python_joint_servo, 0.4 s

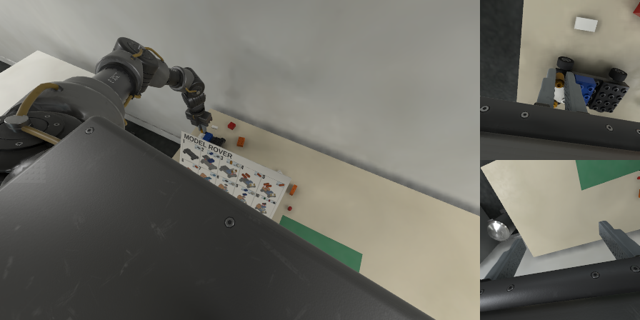R joints -4 135 2 124 -58 34 136, 357 -478 550, 0 0 -100, 0 100 0, 110. L joints 67 43 -120 57 -42 8 -62, 504 502 59, 0 0 -100, 12 -99 0, 14. Torso joints 884. Base. Head 32 62. Camera 105 34 831, 40 25 -88, 53 -85 0
right.servo_j([-0.075, 2.364, 0.028, 2.160, -1.008, 0.596, 2.381])
right.gripper.move(0.110)
left.servo_j([1.167, 0.754, -2.086, 0.987, -0.741, 0.144, -1.076])
left.gripper.move(0.014)
torso.move(0.884)
base.move(0.000, 0.000, 0.000)
head.move(0.557, 1.080)

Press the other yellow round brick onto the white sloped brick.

left.servo_j([1.163, 0.752, -2.084, 0.988, -0.740, 0.141, -1.074])
left.gripper.move(0.000)
